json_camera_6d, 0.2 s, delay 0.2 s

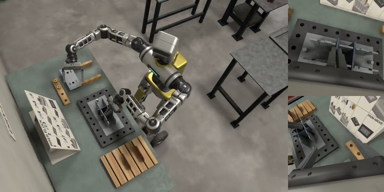R -476 -105 1744, 2 98 17, -99 4 -17, 108. L -252 117 1746, -62 65 44, -53 -76 38, 5. Base. Camera 1658, 12 -50 -86
{"right": {"position": [-0.476, -0.105, 1.744], "rotation": [0.171, 0.168, -0.971, -0.985, 0.044, -0.166], "gripper": 0.108}, "left": {"position": [-0.252, 0.117, 1.746], "rotation": [-0.578, -0.003, -0.816, -0.526, -0.763, 0.376], "gripper": 0.005}, "base": [0.000, 0.000, 0.000]}

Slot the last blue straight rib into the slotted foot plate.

{"right": {"position": [-0.476, -0.106, 1.744], "rotation": [0.171, 0.168, -0.971, -0.985, 0.044, -0.166], "gripper": 0.108}, "left": {"position": [-0.252, 0.117, 1.746], "rotation": [-0.578, -0.003, -0.816, -0.526, -0.763, 0.376], "gripper": 0.018}, "base": [0.000, 0.000, 0.000]}
